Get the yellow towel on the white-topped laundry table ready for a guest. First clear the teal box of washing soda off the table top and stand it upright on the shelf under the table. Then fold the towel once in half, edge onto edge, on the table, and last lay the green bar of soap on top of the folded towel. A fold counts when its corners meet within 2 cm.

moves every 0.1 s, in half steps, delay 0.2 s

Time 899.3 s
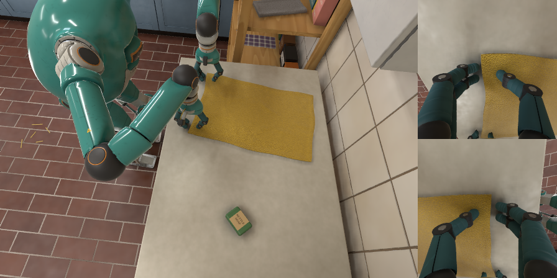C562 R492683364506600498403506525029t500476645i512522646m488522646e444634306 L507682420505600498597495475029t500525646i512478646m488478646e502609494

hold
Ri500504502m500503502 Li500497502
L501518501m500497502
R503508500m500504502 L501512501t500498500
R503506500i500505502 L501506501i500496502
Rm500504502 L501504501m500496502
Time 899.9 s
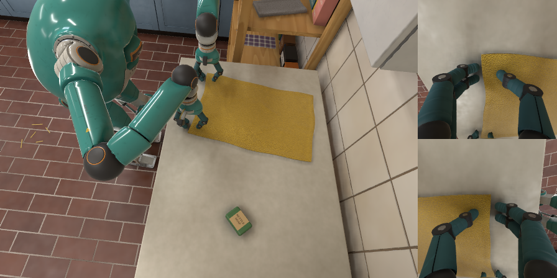C562 R492683364506600499403506525028t500476646i512521646m488521646e444634306 L506682420505600498597494475029t500525646i512479646m488478646e502609494

Ri500505502
R500506500 Li500496501
Rm500504502 Lm500496501
Rt500504500i500498501m500498501 Lt500495500i500503501m500503501
Rt500505500i500495500m500495500 Lt500494500i500505500m500505500
R500510500t500505500i500494500m500495500 Li500505500m500506500
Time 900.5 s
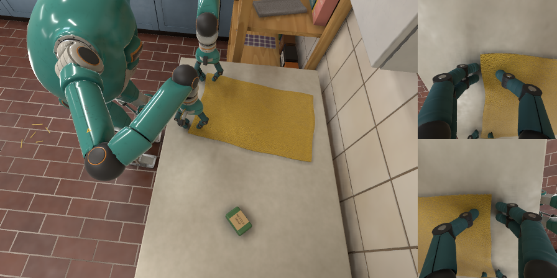C562 R492683364506600499403506525029t500476645i512522647m488523647e444634306 L507682420505600498597495475029t500523646i512477647m488478647e502608494

Rt500505500i500494500m500494500 Lt500494500i500506500m500507500
Rt500505500i500494500 Lt500494500i500506500m500506500
R501508499t500505500i500495500m500495500 Lt500494500i500506500m500506500
Rt500505500i500495500m500495500 Lt500494500i500506500m500506500
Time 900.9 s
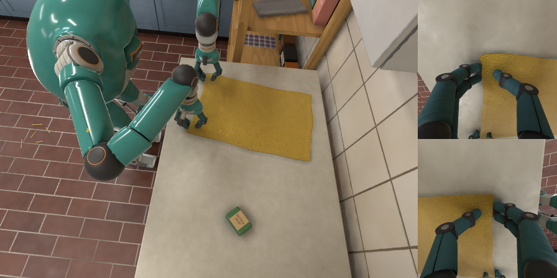C562 R492683364505600499403505525020t500481646i512518647m488519647e444634306 L506682420505600498597495475018t500518646i512482647m488483647e502608494

Rt500505500i500495500m500495500 L500506500t500494500i500506500m500506500
Rt500505500i500495500m500495500 Lt500500499i500506499m500506499
Rt500506500i500495500m500495500 Li500506499m500507499
R499508499500500503500t500500499i500495500m500495500 Li500506499m500506499
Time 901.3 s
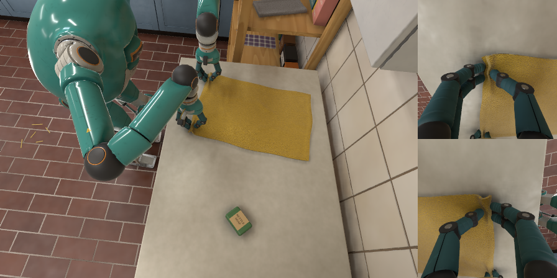C562 R492683364506600499403506525009t500486646i512512647m488513646e444634306 L507682420506600498597494475006t500512646i512489647m488490647e502608494

Ri500495500m500495500 Li500505500m500506500
R497508500t500499500i500494500m500495500 Lt500501501i500505500m500505500
Ri500495500m500495500 Li500505500
Rt500499500i500494500m500495500 Lt500497499i500504498m500504498
